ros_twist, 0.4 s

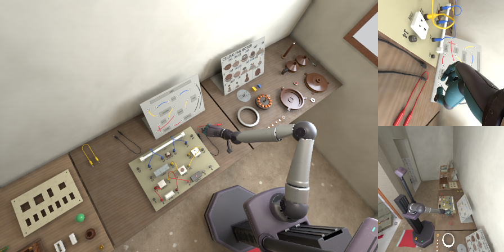R 627 167 90, 67 -14 -73, 21 98 0, 8, tips 17 31 107, 18 64 108, 6 43 75, -10 40 66, -21 39 60. Base. Camera 206 566 1323, 35 -20 -91, -31 -95 9

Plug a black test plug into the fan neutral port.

twist: {linear: {x: 0.067, y: 0.031, z: -0.083}, angular: {x: 0.00, y: -0.16, z: 0.52}}
gripper: {position: 0.008}
thumb: {thumb_x: 0.000, thumb_y: 0.000, thumb_z: 0.000}
index: {index_x: 0.000, index_y: 0.000, index_z: 0.000}
middle: {middle_x: 0.000, middle_y: 0.000, middle_z: 0.000}
ring: {ring_x: 0.000, ring_y: 0.000, ring_z: 0.000}
little: {little_x: 0.000, little_y: 0.000, little_z: 0.000}
cmd_vel: {linear: {x: 0.000, y: 0.000}, angular: {z: 0.000}}
